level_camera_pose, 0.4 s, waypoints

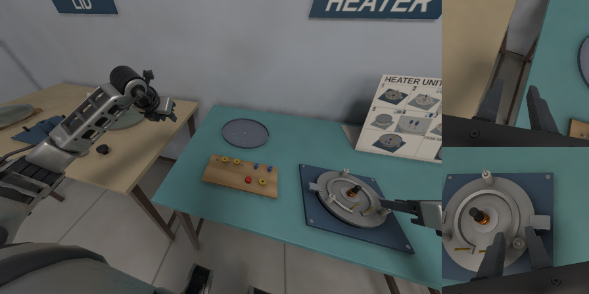R 448 370 170, 0 81 59, 100 0 -1, 28. L -196 307 472, 10 82 56, 98 0 -17, 33. Base. Head 17 44. Camera 1256, 0 70 72, 100 0 0
R612593292500581559600500499028 L451577368510582556598500483033 B500500500 E500500

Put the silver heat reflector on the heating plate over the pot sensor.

R613581323505581558600500492028 L482586387515582556597500474029
